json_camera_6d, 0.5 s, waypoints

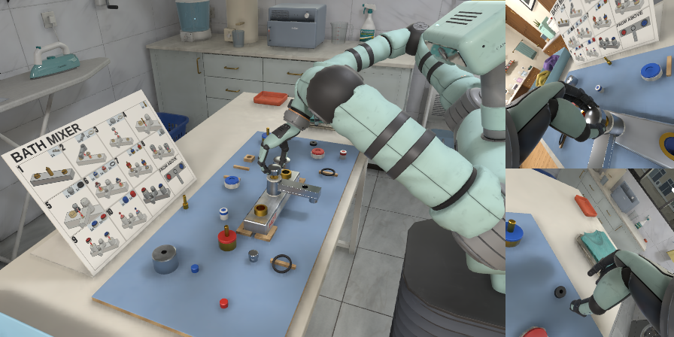R 207 -162 1230, 3 87 50, 9 -50 86, 33, tips 12 8 104, 12 70 106, 5 37 62. L 53 -4 934, 2 87 49, 87 -26 42, 26, tips 14 -21 104, 20 -58 105, 5 -60 105. Base. Camera 587, -3 -87 -50
{"right": {"position": [0.207, -0.162, 1.230], "rotation": [-0.995, -0.024, 0.093, 0.092, -0.497, 0.863], "gripper": 0.033, "thumb": [0.012, 0.008, 0.104], "index": [0.012, 0.070, 0.106], "middle": [0.005, 0.037, 0.062]}, "left": {"position": [0.053, -0.004, 0.934], "rotation": [-0.492, -0.420, 0.763, 0.871, -0.262, 0.417], "gripper": 0.026, "thumb": [0.014, -0.021, 0.104], "index": [0.020, -0.058, 0.105], "middle": [0.005, -0.060, 0.105]}, "base": [0.000, 0.000, 0.000]}

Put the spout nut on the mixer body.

{"right": {"position": [0.207, -0.162, 1.229], "rotation": [-0.995, -0.024, 0.093, 0.092, -0.498, 0.862], "gripper": 0.033, "thumb": [0.012, 0.009, 0.104], "index": [0.012, 0.071, 0.106], "middle": [0.005, 0.037, 0.061]}, "left": {"position": [0.054, -0.002, 0.935], "rotation": [-0.491, -0.420, 0.763, 0.871, -0.262, 0.416], "gripper": 0.012, "thumb": [0.015, -0.039, 0.099], "index": [0.019, -0.050, 0.103], "middle": [0.005, -0.050, 0.102]}, "base": [0.000, 0.000, 0.000]}
